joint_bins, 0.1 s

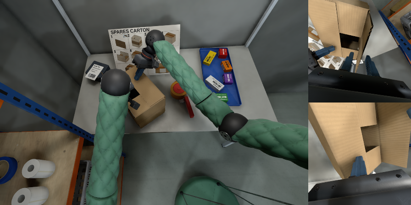R joints 34 -6 -6 74 40 -104 16, 874 24 207, -9 64 -76, -5 76 65, 0. L joints 31 23 -32 112 21 -104 41, 779 148 291, 42 3 -91, -6 100 0, 36. Torso joints 915. Base. Camera 414 157 845, 40 -19 -90, -52 -85 -6

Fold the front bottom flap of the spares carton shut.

128 128 128 128 128 128 128 0 127 128 128 128 128 129 128 83 128 128 128 128
